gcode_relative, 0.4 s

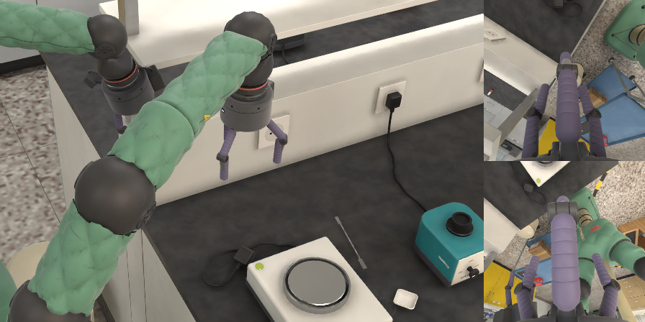R 495 11 457, 0 0 -100, 0 -100 0, 102. L 409 228 386, 30 3 -95, -53 -83 -19, 57. Camera -19 -892 1351, 37 66 -65, 89 -46 4

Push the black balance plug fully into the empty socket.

T1 G91 G1 X0.0 Y0.0 Z0.0 A0.0 B0.0 C0.0 S102.0
T2 G91 G1 X40.2 Y-24.5 Z-48.1 A2.0 B-4.3 C-9.1 S57.2
